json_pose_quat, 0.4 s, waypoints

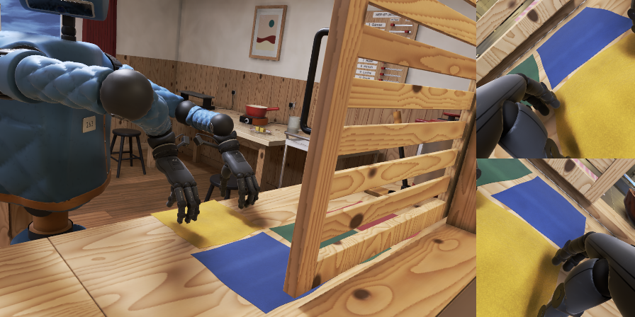R 431 -164 54, 0 0 -100, 71 -71 0, 82, tips 17 -2 124, 28 94 125, 6 98 124, -17 97 121. L 562 -31 53, 1 -1 -100, -71 70 -1, 74, tips 17 -1 123, 28 -91 125, 6 -92 125, -17 -92 121. Camera 575 -1047 439, -1 97 -25, 99 5 12
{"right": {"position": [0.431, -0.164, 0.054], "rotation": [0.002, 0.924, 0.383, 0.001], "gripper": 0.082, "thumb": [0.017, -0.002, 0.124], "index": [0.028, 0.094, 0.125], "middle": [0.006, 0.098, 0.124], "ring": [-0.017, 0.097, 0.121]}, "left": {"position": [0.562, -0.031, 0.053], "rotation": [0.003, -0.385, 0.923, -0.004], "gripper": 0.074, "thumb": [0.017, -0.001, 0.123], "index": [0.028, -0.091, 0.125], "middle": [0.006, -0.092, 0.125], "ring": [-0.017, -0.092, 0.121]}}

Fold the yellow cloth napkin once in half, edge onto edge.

{"right": {"position": [0.432, -0.164, 0.052], "rotation": [0.001, 0.922, 0.387, 0.001], "gripper": 0.075, "thumb": [0.017, -0.001, 0.125], "index": [0.027, 0.090, 0.125], "middle": [0.006, 0.093, 0.124], "ring": [-0.017, 0.092, 0.121]}, "left": {"position": [0.563, -0.030, 0.051], "rotation": [0.002, -0.388, 0.922, -0.004], "index": [0.028, -0.092, 0.125]}}
